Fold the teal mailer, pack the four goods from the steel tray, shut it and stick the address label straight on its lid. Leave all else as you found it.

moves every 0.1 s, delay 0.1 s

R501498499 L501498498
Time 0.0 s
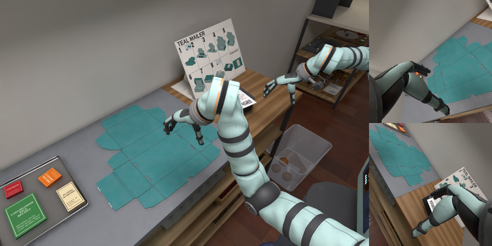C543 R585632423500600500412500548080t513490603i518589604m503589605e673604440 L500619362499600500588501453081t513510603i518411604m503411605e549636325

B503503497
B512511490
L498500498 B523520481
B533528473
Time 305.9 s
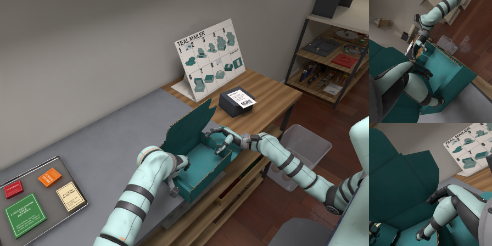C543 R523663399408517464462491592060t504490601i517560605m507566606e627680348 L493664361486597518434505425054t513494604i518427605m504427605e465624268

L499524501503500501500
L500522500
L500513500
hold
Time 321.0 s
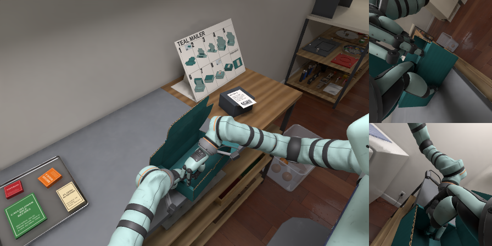C543 R502661351478594473424466445000t518537567i514541605m505536563e595656382 L490676359485597520434506425003t513467603i518452605m504451604e466632264

R501509500
R501511500
R500513500
hold
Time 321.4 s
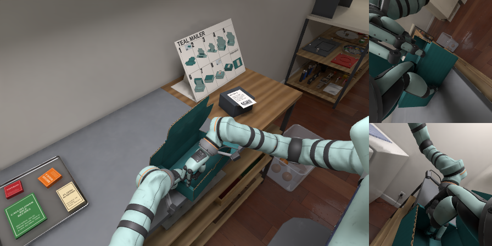C543 R503661351477593472424465445000t518537567i514542605m505536563e596656381 L490676359485597521434506425003t512467603i518451605m504451604e466632264

R500513501
Ri501497499
R500514501i501496499
Li498520490
hold
Ri500494498
R501514500
Ri501494498
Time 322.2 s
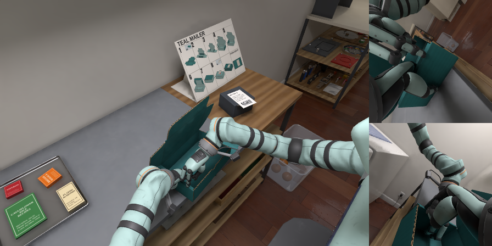C543 R502661351477593472424465445000t518537567i514542605m505536563e596656381 L490676359485597521434506425003t512467603i519452605m504451604e466632264

Ri501493498
hold
Ri501493497
Ri501492497
Lt501480491i498517492m500506497
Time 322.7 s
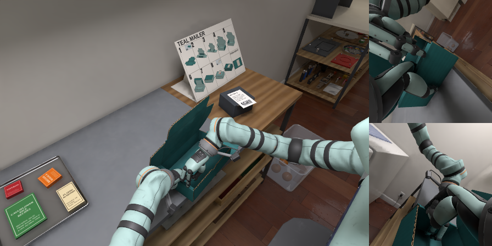C543 R503661351477593472424465445000t518537567i514542605m505536563e596656381 L490676359485597521434506425003t513467603i519452605m504451604e466632264

Ri502490496 Lt500486494i498514494m500504498
Ri501492497 Lt499490496i500512495m500502499
Lt500493498i502510497
Lt500494499i500508498m500501500
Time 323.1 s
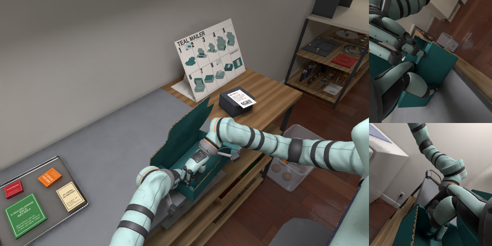C543 R503661351477593472424465445000t518537567i514542605m505536563e596656381 L490676359485597521434506425005t512468604i518451605m504451605e466632264

Ri501491497 Lt500495499i499506498
hold
Ri502490496 Lt500496499i499505498m500501500
hold
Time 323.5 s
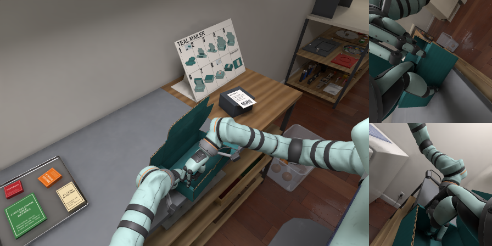C543 R502661350477593472424465445000t518537567i514541605m505536563e596656381 L490676359485597521434506425006t512469604i518451606m504450605e466632264

Ri501492497 Li500505498
R501515502
Lt500497499m500501499
hold
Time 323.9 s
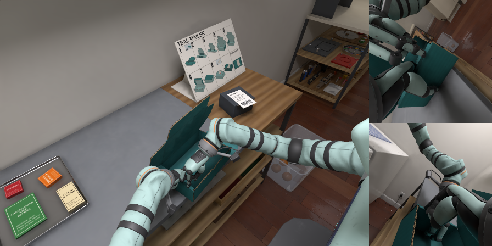C543 R502661350477593472424465445000t518537567i514540605m505536563e595656381 L490676359485597521434506425006t512469604i518450605m503450605e466632264

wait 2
R501503502i501493497 Lm500501500
R502494503
R502494502i501494498
R503496501i500498499
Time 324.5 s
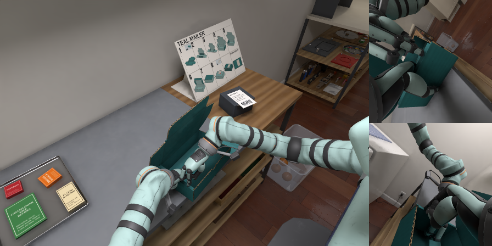C543 R502660351479594473424467445000t518537567i515536603m505536563e595655383 L490676359485597520434506425006t513469604i518451605m503450605e466632264

Ri499503501
R502499499i499504502
Ri499505502
Ri500502501
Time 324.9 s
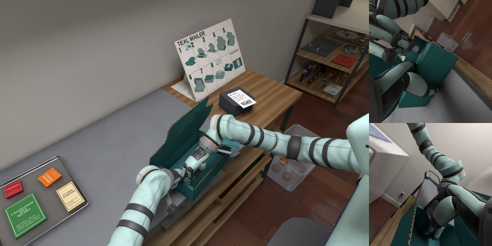C543 R503660352479594473424467445000t518537567i515538604m505536563e596655383 L490676359485597520434506425006t512469604i518451605m503450605e466632264

Ri500501500
R501502500
R501505499
R501506499
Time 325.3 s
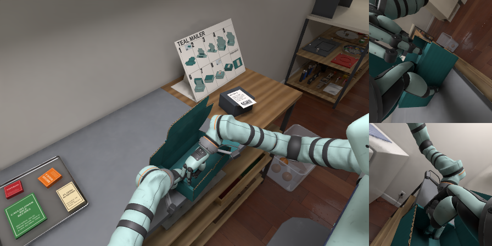C543 R503660352478594473424466445000t518537567i515540604m505536563e596655382 L490676359485597520434506425006t512469604i518451605m503450605e466632264

R501509500
R500511500i499502501
R500512500
R500513500
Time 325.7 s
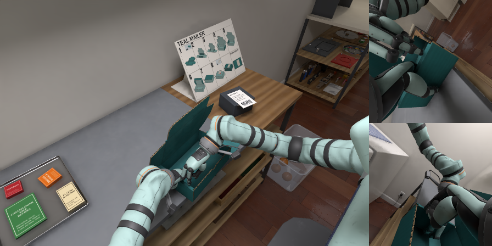C543 R503660352477593472424465445000t518537567i514541605m505536563e596655382 L490676359485597520434505425006t512470604i518451605m503450605e466632264

R499513500i500498499 Lt501496498i500503499
R499513500
R499514500i501496499
Ri500497499
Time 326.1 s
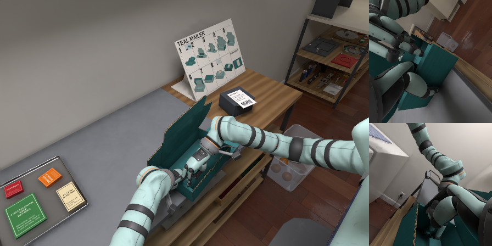C543 R503660351477593472424465445000t518537567i514544606m505536563e596656382 L490676359485597521434505425007t512470604i518451605m503451605e467632264

R499514501
Ri501494498
Ri501494498
hold
